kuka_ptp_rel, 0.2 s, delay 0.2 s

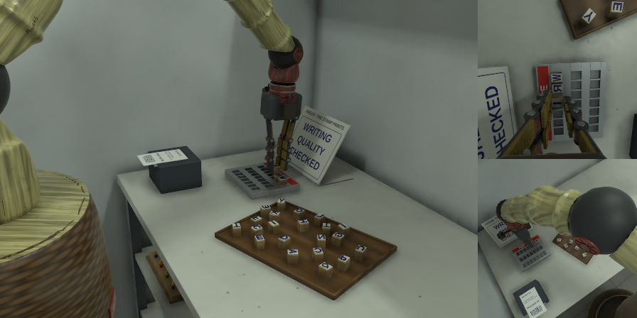R joints -40 45 23 64 2 51 111, 568 459 62, -6 -2 -100, -95 -30 6, 19. Torso joints 255. Base. Camera 330 -682 531, 11 92 -37, 99 -13 0

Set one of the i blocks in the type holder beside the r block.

PTP_REL {A1 0.00, A2 0.42, A3 0.06, A4 -0.24, A5 0.01, A6 -0.23, A7 -0.01}
GRIP(9.2)
